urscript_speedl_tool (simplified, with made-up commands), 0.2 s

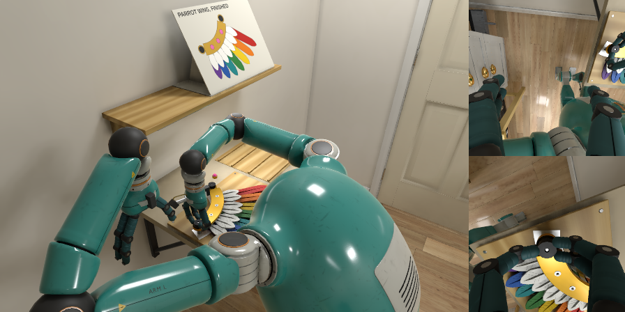R -126 727 756, -1 100 -1, -58 0 81, 18, tips 0 -19 129, 12 16 131, -12 17 131. L -204 539 530, 0 100 0, 58 0 82, 126, tips 0 75 145, 12 -74 147, -12 -74 147. Base. Camera 774, -1 53 85, 100 2 0

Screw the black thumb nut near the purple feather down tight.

right: speedl(in_tool([0.003, 0.003, 0.000, 0.00, 0.00, 2.08]), a=5)
right: rq_move(248)
right: set_thumb([0.000, 0.000, 0.000])
right: set_index([0.000, 0.000, 0.000])
right: set_middle([0.000, 0.000, 0.000])
left: speedl(in_tool([0.000, 0.000, 0.000, 0.00, 0.00, 0.00]), a=5)
left: rq_move(0)
left: set_thumb([0.000, 0.000, 0.000])
left: set_index([0.000, 0.000, 0.000])
left: set_middle([0.000, 0.000, 0.000])
set_base([0.000, 0.000, 0.00])
